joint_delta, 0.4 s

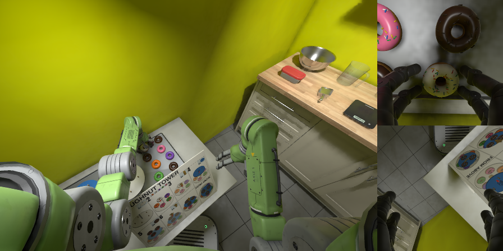R joints -5 -58 92 84 107 162 23, 349 -172 281, 0 0 -100, 0 100 0, 126, tips 18 -74 147, 18 74 147, -18 74 147, -18 -74 147. L joints 16 5 53 13 155 85 91, 519 327 22, 0 0 -100, -67 75 0, 56, tips 18 36 147, 18 -36 147, -18 -36 147, -18 36 147. Torso joints 844. Base. Camera 105 7 881, 58 5 -81, 8 -100 0

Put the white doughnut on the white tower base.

L504500495501506498501490t500495500i500505500m500505500r500495500 B500500500
